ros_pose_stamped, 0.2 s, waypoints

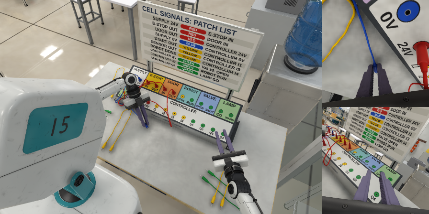R 571 -282 172, 85 49 -17, 52 -80 29, 23. L 543 96 28, -25 -45 -86, 87 -49 0, 11. Base. Camera 15 -272 981, 55 29 -79, 47 -88 0
right_pose: {position: {x: 0.5712, y: -0.2819, z: 0.1719}, orientation: {x: -0.702, y: -0.305, z: -0.639, w: 0.075}}
right_gripper: {position: 0.0232}
left_pose: {position: {x: 0.5428, y: 0.0965, z: 0.0280}, orientation: {x: 0.831, y: 0.487, z: -0.230, w: 0.136}}
left_gripper: {position: 0.0111}
base: {forward: 0.0000, left: 0.0000, turn_left: 0.000}

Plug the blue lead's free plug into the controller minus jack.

right_pose: {position: {x: 0.5709, y: -0.2823, z: 0.1722}, orientation: {x: -0.702, y: -0.305, z: -0.639, w: 0.074}}
left_pose: {position: {x: 0.5451, y: 0.1000, z: 0.0615}, orientation: {x: 0.846, y: 0.481, z: -0.190, w: 0.127}}
left_gripper: {position: 0.0004}
